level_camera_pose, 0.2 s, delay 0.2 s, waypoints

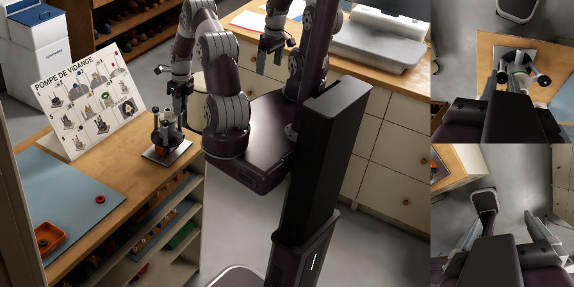R 246 849 1540, 0 100 0, 67 0 74, 94. L -67 984 1440, 0 100 0, -57 0 -82, 24. Base. Camera 1159, 4 62 78, 100 -6 0
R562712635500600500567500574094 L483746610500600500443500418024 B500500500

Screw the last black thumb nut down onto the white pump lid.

L484747610500600500415500447038 B500499500
